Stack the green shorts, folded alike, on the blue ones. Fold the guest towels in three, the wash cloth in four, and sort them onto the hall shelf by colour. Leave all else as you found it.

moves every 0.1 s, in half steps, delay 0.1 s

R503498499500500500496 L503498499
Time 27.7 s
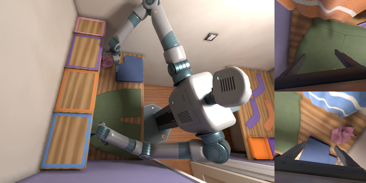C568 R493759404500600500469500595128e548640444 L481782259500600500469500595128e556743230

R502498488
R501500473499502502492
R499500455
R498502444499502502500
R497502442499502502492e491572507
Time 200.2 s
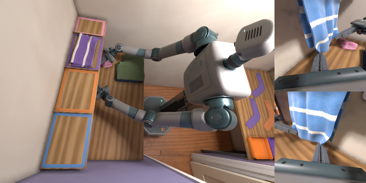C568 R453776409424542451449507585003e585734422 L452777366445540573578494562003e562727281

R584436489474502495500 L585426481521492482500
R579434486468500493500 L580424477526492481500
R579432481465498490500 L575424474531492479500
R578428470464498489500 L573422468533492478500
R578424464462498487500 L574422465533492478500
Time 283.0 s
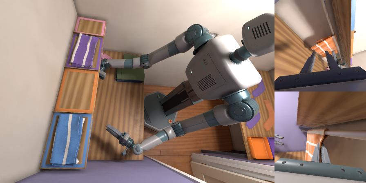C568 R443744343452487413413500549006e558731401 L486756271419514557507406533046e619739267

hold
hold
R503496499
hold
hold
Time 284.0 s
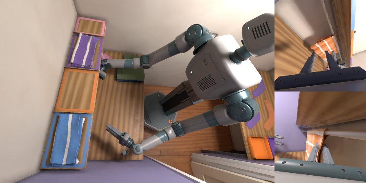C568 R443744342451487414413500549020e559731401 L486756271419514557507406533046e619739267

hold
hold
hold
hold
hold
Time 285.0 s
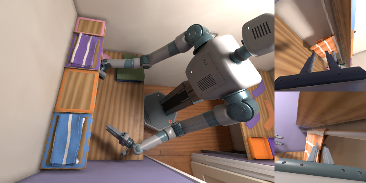C568 R443744342451487414413500549020e559731401 L486756271419514557507406533046e619739267

hold
hold
hold
hold
hold
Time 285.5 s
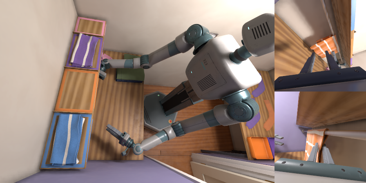C568 R443744342451487414413500549020e559731401 L486756271419514557507406533046e619739267

hold
hold
hold
hold
hold
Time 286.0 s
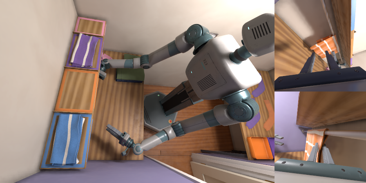C568 R443744342451487414413500549020e559731401 L486756271419514557507406533046e619739267

hold
hold
hold
hold
hold
hold
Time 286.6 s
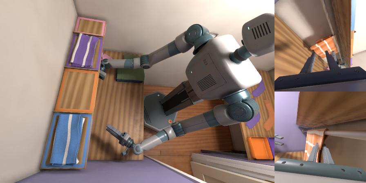C568 R443744342451487414413500549020e559731401 L486756271419514557507406533046e619739267

hold
hold
hold
hold
hold
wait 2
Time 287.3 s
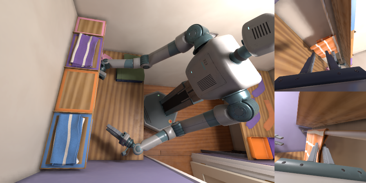C568 R443744342451487414413500549020e559731401 L486756271419514557507406533046e619739267

hold
hold
hold
hold
hold
hold
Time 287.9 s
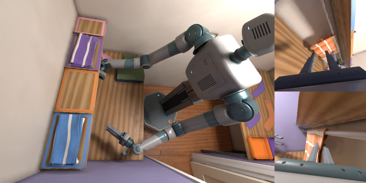C568 R443744342451487414413500549020e559731401 L486756271419514557507406533046e619739267

R503498499502500501520
hold
hold
hold
R504496499500500500520
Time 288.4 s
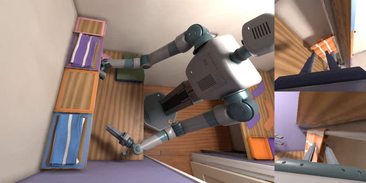C568 R443744342451488414413500549040e559731401 L486756271419514557507406533046e619739267

hold
hold
hold
R503498503
R510498514 L501500503494502504500
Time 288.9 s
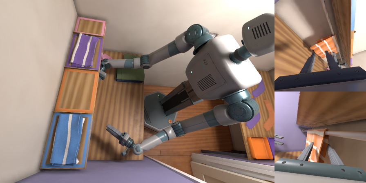C568 R443744342451488414413500549060e559732401 L486756271419514557507406533046e619739267

R518498532503502499500e515508529 L498504506487504506500
R528502552505502498500 L497508509475508510500
R532506564505504498504 L497510509468510512500
R534510559505504498500 L494514511465512515500
R533512544508506496495 L492516510465514515500
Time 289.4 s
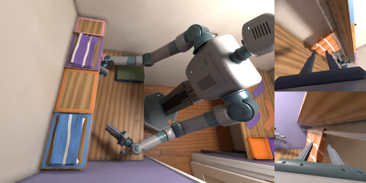C568 R448745352449491414414500551065e564734408 L485758273421517559515413547046e617738266

R530516523511506493500 L490518509466516518500
R528522510514506490497 L490516509468516518500
R527528501515506488500 L492518512468518518500
R528532499517506489500 L492518512468518518500
R529538497517506487500 L489520513469518521500
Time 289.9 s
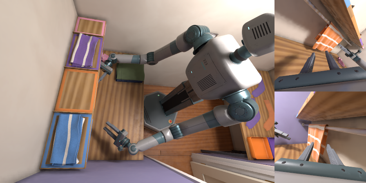C568 R454751356445503416416501555057e574738415 L482763275426522563534431564046e612735262

R526542499517506487495 L486522514469516521500
R522548499517506487500 L485522514469516521500
R522554499519506488500 L484522516468516518500
R520558498519506488500 L484524516468518518500
R520560497517506487495 L482524515468518518500
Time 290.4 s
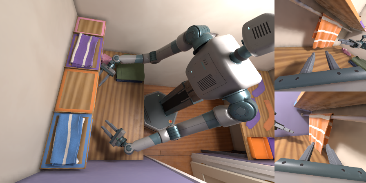C568 R458762356442521421419501559052e581739420 L478768279431527567552455572046e605731260

R517562493517506489500 L481526512468518518500
R515562493517508489500 L481524512470516519500
R512554491516506491500 L481522510475514517500
R509540493512504491500 L487516508481510512500
R506522496
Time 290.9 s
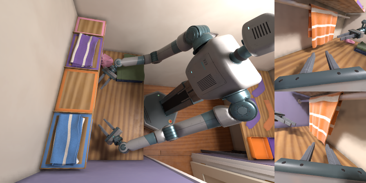C568 R461775355441534427422500563047e584740420 L474774282435532569566478572046e595724259

R505508498503502497503 L499502502
L504498501498500499500
R503496499500500500496
hold
hold
